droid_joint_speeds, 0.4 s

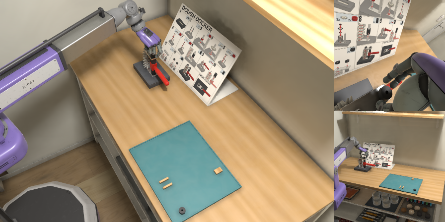R joints -2 93 239 -36 -85 77, 809 -80 163, -1 0 -100, 26 -97 0, 32, tips 15 24 122, 24 71 123, 6 71 123, -9 31 78, -18 32 70. Torso joints 708. Base. Camera 29 -940 1172, 45 44 -78, 70 -71 0

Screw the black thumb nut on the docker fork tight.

[0.24, 0.01, -0.133, 0.87, 0.97, -2.07, 0.65, 0.000, 0.000, 0.000, 0.000, 0.000, 0.000, 0.000, 0.000, 0.000, 0.000, 0.000, 0.000, 0.000, 0.000, 0.000, 0.000, 0.000, 0.000, 0.000]
